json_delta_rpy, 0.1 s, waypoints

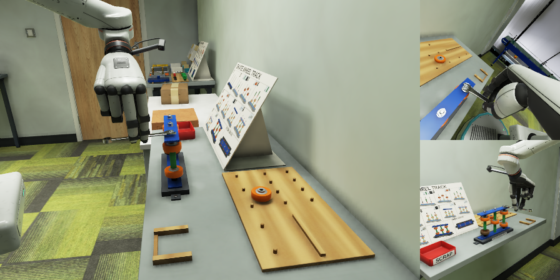R 472 -105 960, -1 -6 -100, -20 -98 6, 8, tips 21 49 177, 34 78 179, 9 78 177, -14 61 79, -31 59 72. Base. Camera 313 -785 1192, 43 83 -35, 88 -47 -2

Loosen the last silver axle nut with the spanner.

{"arm": {"position": {"x": -0.3, "y": -14.6, "z": 0.1}, "rotation": {"roll": -0.1, "pitch": -0.5, "yaw": 9.7}, "grip": 0.00, "thumb": {"thumb_x": 2.0, "thumb_y": 22.9, "thumb_z": -7.4}, "index": {"index_x": -3.0, "index_y": -10.4, "index_z": -4.2}, "middle": {"middle_x": -0.7, "middle_y": -7.4, "middle_z": -3.8}, "ring": {"ring_x": -0.2, "ring_y": 0.3, "ring_z": -0.4}, "little": {"little_x": 0.5, "little_y": 0.0, "little_z": 0.0}}, "base": {"forward": 0.6, "left": 0.0, "turn_left": 0.0}}
